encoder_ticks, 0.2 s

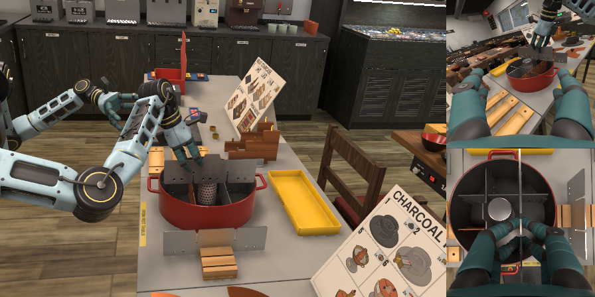R joints 65 13 -52 88 35 -106 149, 585 -68 167, 44 -8 -89, -17 -99 0, 0, tips 19 -5 130, 19 6 131, -19 6 131, -19 -6 131. L joints -11 27 25 124 100 -65 23, 462 237 205, 62 -78 -10, -77 -58 -24, 112, tips 19 66 131, 19 -66 131, -19 -66 131, -19 66 131. Torso joints 606. Base. Camera 325 -958 668, 32 84 -44, 94 -33 7
2786,2195,1456,3052,2445,840,3743,0,19,-5,130,19,6,131,-19,6,131,-19,-6,131,1928,2350,2337,3456,3183,1312,2313,112,19,66,131,19,-66,131,-19,-66,131,-19,66,131,606,0,0,2048

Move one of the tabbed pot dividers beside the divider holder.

2791,2195,1457,3052,2445,837,3743,0,19,23,109,19,-35,94,-19,-35,94,-19,35,94,1928,2350,2338,3456,3183,1312,2313,112,19,66,131,19,-66,131,-19,-66,131,-19,66,131,606,0,0,2048
